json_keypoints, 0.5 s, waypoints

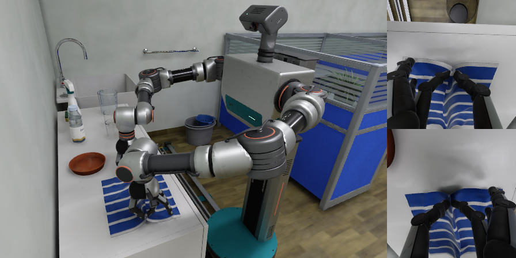R 614 -68 45, 0 0 -100, -100 4 0, 0, tips 0 -12 145, 23 78 145, 0 6 147, -23 78 145. L 625 195 45, 0 0 -100, 100 -4 0, 0, tips 0 11 146, 23 -78 145, 0 -6 147, -23 -80 144. Base. Camera 769 778 663, -41 -79 -46, -90 44 5
{"right": {"points": [614.2, -68.5, 164.9, 624.0, -68.9, 44.9, 604.0, -68.1, 45.0], "thumb": [0.0, -11.7, 145.3], "index": [23.0, 77.8, 145.3], "middle": [0.0, 5.6, 147.0], "ring": [-23.0, 77.5, 145.0]}, "left": {"points": [624.9, 195.4, 164.9, 634.6, 194.9, 44.9, 614.6, 195.8, 45.0], "thumb": [0.0, 10.9, 146.3], "index": [23.0, -77.5, 144.7], "middle": [0.0, -5.9, 147.2], "ring": [-23.0, -79.7, 144.4]}, "base": [0.0, 0.0, 0.000]}

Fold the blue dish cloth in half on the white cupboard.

{"right": {"points": [629.6, -69.6, 184.8, 639.5, -69.9, 64.8, 619.5, -69.1, 64.8], "thumb": [0.0, 1.2, 139.8], "index": [23.0, 77.8, 144.6], "middle": [0.0, -12.9, 137.6], "ring": [-23.0, 78.2, 144.8]}, "left": {"points": [640.7, 194.8, 184.4, 650.6, 194.4, 64.4, 630.6, 195.2, 64.5], "thumb": [0.0, -2.9, 140.3], "index": [23.0, -77.7, 144.6], "middle": [0.0, 12.5, 138.3], "ring": [-23.0, -77.2, 145.5]}}
